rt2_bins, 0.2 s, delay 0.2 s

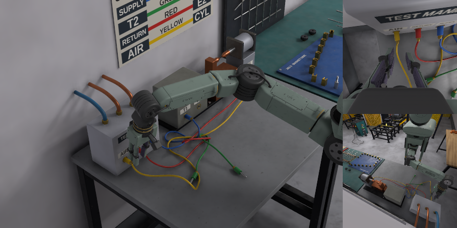R 763 377 907, 25 -3 -97, -13 -99 0, 29. Base. Camera -209 1254 2048, 55 -59 -60, -75 -66 -4

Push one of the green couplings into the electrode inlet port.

0 113 114 130 128 129 78 193 128 128 128
